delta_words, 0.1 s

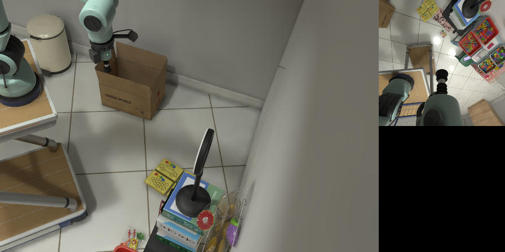R -180 852 834, 5 100 -4, 59 -7 -81, 40. Camera 2125, 7 80 60, 100 -9 0

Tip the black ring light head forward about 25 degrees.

R right 45 down 5 near 25 tipnear 1 ccw 4 tipright 2
